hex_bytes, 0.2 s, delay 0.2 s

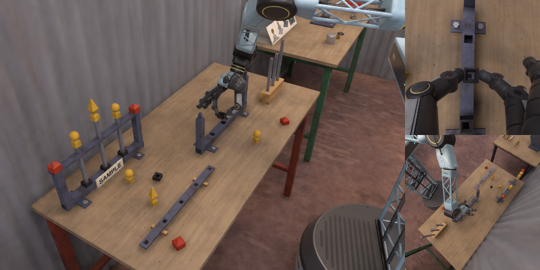R 85 880 1287, -33 85 -42, -84 -6 54, 22, tips 0 -26 176, 30 95 176, 0 19 178, -30 97 176. Base. Camera 964, 0 61 79, 100 0 0

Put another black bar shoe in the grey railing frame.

7F17FA80E8077FB7F7F3E800800800800800800800800800800800800800800800
